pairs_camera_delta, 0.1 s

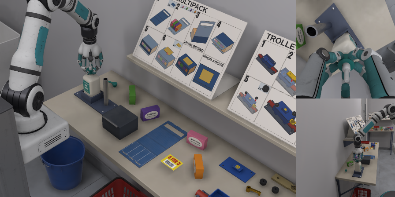R -267 -136 1967, -4 80 60, -70 -45 56, 30, tips 0 -21 147, 21 -7 146, 14 19 147, -14 20 146, -21 -7 146. Base. Camera 1238, 4 -80 -59

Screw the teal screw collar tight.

position x=+0 y=+0 z=+0 grip=-15 thumb thumb_x=+0 thumb_y=+13 thumb_z=-7 index index_x=-17 index_y=+6 index_z=-10 middle middle_x=-12 middle_y=-16 middle_z=-11 ring ring_x=+11 ring_y=-15 ring_z=-10 little little_x=+17 little_y=+5 little_z=-10
